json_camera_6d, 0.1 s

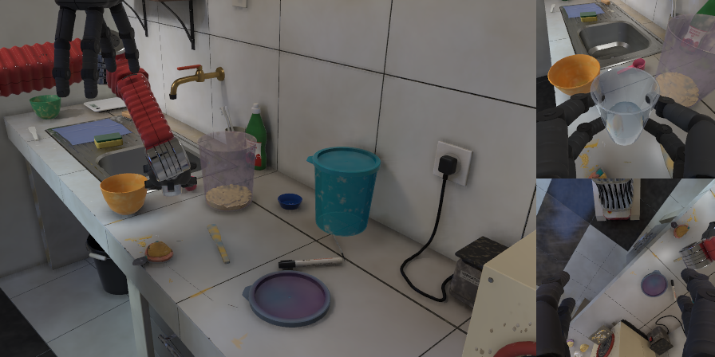R -232 -145 665, -1 91 42, 12 -42 90, 126, tips 18 -74 147, 18 74 147, -18 74 147, -18 -74 147. L -239 -1 1177, -17 16 97, 98 -8 18, 47, tips 19 30 146, 18 -33 147, -18 -31 146, -18 29 146. Camera 654, 1 -91 -42
{"right": {"position": [-0.232, -0.145, 0.665], "rotation": [-0.993, -0.059, 0.101, 0.116, -0.415, 0.902], "gripper": 0.126, "thumb": [0.018, -0.074, 0.147], "index": [0.018, 0.074, 0.147], "middle": [-0.018, 0.074, 0.147], "ring": [-0.018, -0.074, 0.147]}, "left": {"position": [-0.239, -0.001, 1.177], "rotation": [-0.106, -0.984, 0.143, 0.980, -0.080, 0.181], "gripper": 0.047, "thumb": [0.019, 0.030, 0.146], "index": [0.018, -0.033, 0.147], "middle": [-0.018, -0.031, 0.146], "ring": [-0.018, 0.029, 0.146]}}

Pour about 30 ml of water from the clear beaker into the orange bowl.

{"right": {"position": [-0.232, -0.145, 0.665], "rotation": [-0.993, -0.058, 0.101, 0.116, -0.415, 0.902], "gripper": 0.126, "thumb": [0.018, -0.074, 0.147], "index": [0.018, 0.074, 0.147], "middle": [-0.018, 0.074, 0.147], "ring": [-0.018, -0.074, 0.147]}, "left": {"position": [-0.266, -0.003, 1.183], "rotation": [-0.161, -0.969, 0.189, 0.962, -0.111, 0.249], "gripper": 0.032, "thumb": [0.018, 0.016, 0.142], "index": [0.018, -0.011, 0.141], "middle": [-0.018, -0.009, 0.141], "ring": [-0.018, 0.009, 0.141]}}
